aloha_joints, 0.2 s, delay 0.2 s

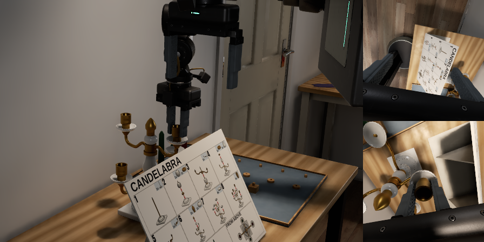R joints 95 17 -112 104 -69 -1 121, 484 -127 1063, 0 0 -100, -82 57 0, 30. L joints 139 42 -121 126 -72 30 -130, 419 294 1307, 0 0 -100, 87 -50 -1, 110. Torso joints 928. Camera 399 1166 1507, 5 -95 -31, -100 -7 3
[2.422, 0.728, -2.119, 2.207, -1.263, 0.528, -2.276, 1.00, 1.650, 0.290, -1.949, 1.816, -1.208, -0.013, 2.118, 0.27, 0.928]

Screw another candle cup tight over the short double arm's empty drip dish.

[2.423, 0.727, -2.119, 2.206, -1.263, 0.529, -2.276, 1.00, 1.647, 0.293, -1.945, 1.812, -1.210, -0.011, 2.151, 0.16, 0.928]
